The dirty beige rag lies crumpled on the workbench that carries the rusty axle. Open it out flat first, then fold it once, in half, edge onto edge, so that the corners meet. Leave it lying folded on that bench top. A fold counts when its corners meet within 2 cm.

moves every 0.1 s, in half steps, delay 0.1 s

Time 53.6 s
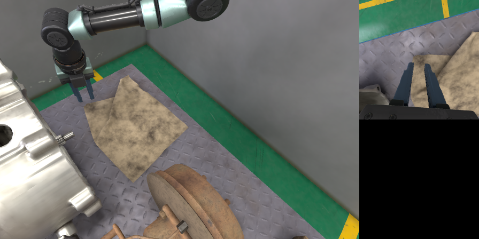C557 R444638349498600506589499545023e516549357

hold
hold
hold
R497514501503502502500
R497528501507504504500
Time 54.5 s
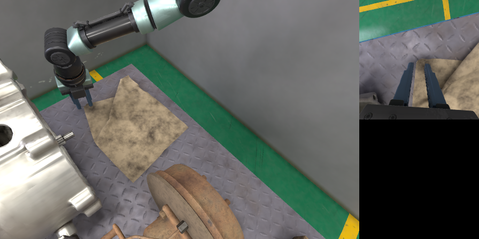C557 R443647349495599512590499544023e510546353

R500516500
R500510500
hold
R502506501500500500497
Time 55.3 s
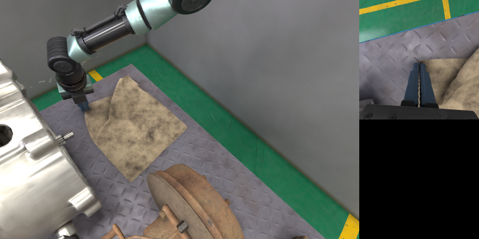C557 R442649349494599513590500543002e508545351

hold
hold
R512486496499494502500
R521464495499490502500
R524440492498488503500
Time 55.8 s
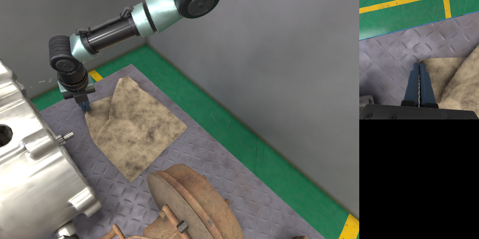C557 R444646348492599512589501547002e515550354

R529424488498486503500
R528414483498482503500
R524412478496480502500
R513430477495480504500
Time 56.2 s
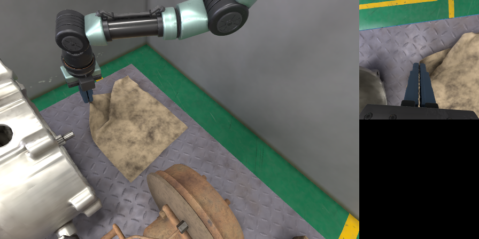C557 R450628344488599508582506557002e531556354

R493468478497480505500
R473508482498480506500
R454546486498482506500
R446568490497484505500
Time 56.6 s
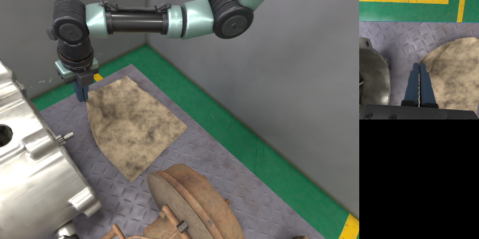C557 R445629340483599504572510568002e528555355

R448568494497486505500
R457560495497488505500
R463552497498492506500
R471542497499494504500
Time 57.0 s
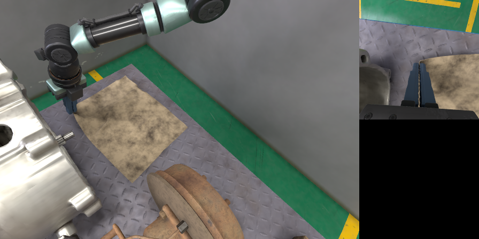C557 R435643340480598501566513574002e514549355

R479530498499496502500
R488516499
R496506499
hold
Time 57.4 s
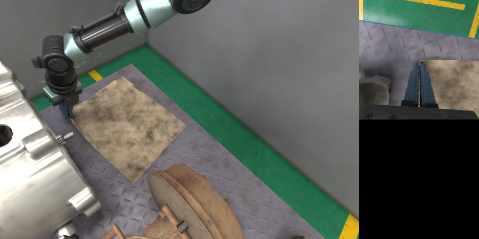C557 R432647339480598500564513575002e508545352

hold
hold
R500500500500498500510
R500500500500498500508
hold
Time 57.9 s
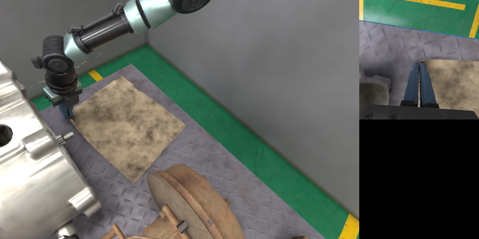C557 R432647339479598500564514576011e508545352

hold
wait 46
R500500500500500500508
R502494501
R504486501
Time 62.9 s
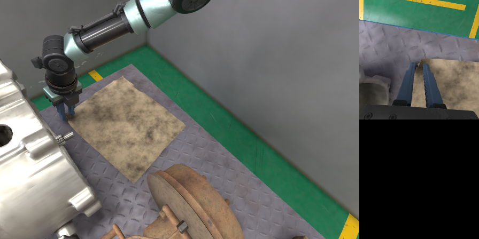C557 R432646339479598500564513576018e508545352

R509472504500504500500
R514456507498510499507
R527446518495522497500
R538444533493536496509
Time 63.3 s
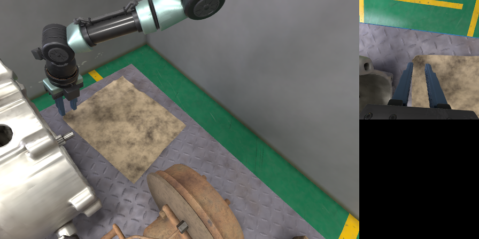C557 R435637341480598500570514570025e518551356

R549450545491550492500
R556454552489560491509
R559456556489566491500
R558458558492566490508
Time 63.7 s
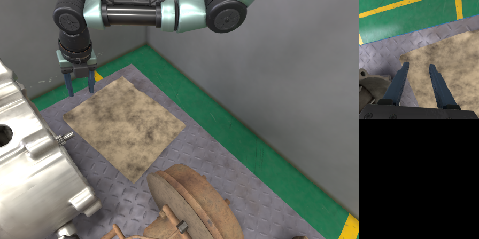C557 R447626352486599499593514533043e531556356

R558458558493564488500
R559456556493566488509
R559456556495566489500
R559456556497564491509
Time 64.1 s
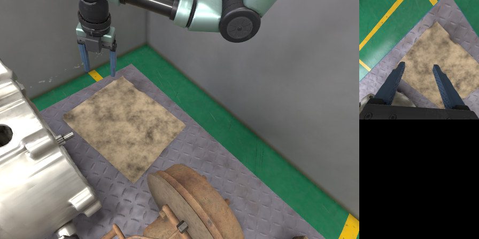C557 R460616365492600500598507483060e539558353

R555460554498562489500
R550464548498556489500
R538472537500542493500
R525482524501528496500
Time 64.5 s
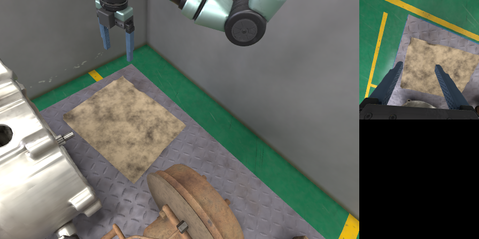C557 R470608375498600500584501445069e542559353

R512492511499514497500
R503498502
hold
R500500500
R500502500500500500491
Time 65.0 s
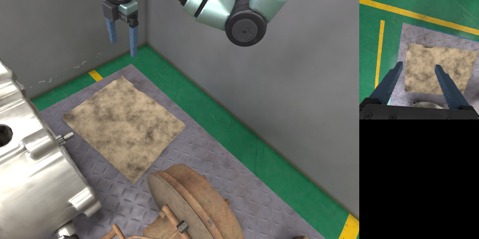C557 R472607376500600500580500440069e542559353

R496524507
R491552513500502500474
R484574520
R482588524500502500479
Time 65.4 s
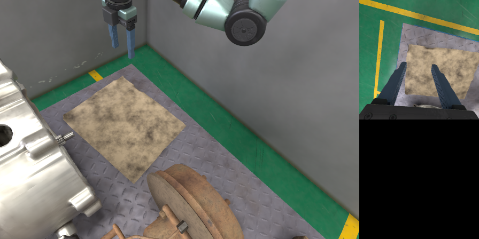C557 R471615379500600500580500439042e541559354

R482590524500504500500
R484586523502504501493
R488566518
R491542511
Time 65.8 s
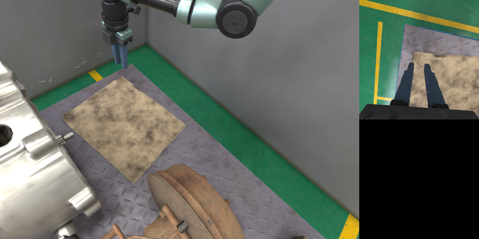C557 R467634384501600500578500438021e536557358

R494520506
R499506502500500500500
hold
hold
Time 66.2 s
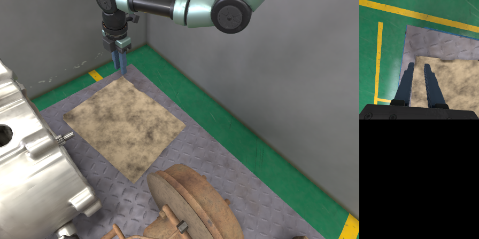C557 R466638385500600500578500438021e535557359

R499514502
R498530503500502500500
R495536504
R498538503
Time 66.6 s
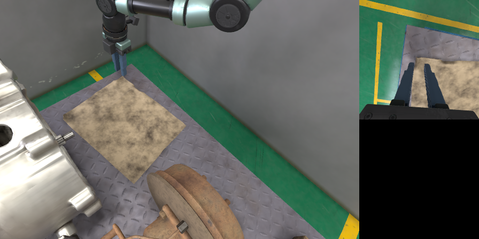C557 R466643385501600500578500437021e532556361

R499534502
R500526500
R497516501
R497510501
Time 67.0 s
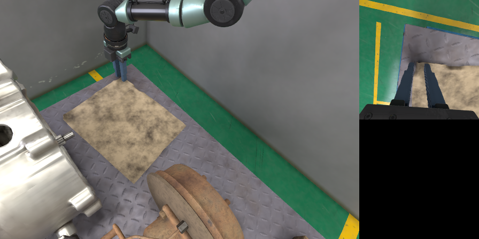C557 R466649385501600500578500437021e529555362

hold
hold
R503506499499500502479
hold
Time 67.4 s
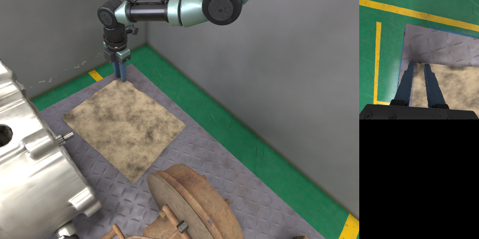C557 R465650386500600500578500437021e529554362

hold
hold
hold
hold
R508484491
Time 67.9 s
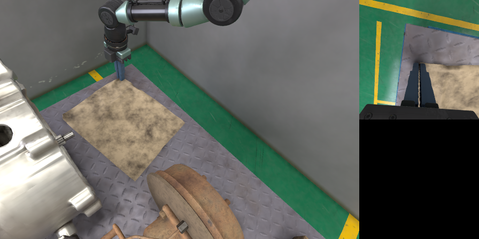C557 R465650386500600500578500437002e530555362

R517460482
R524438475
R532426471
R538422468
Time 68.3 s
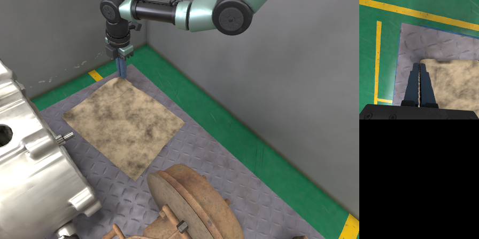C557 R469639381499600500578501437002e540558355

R542424466
R546428464
R549428463
R553430461499500497500
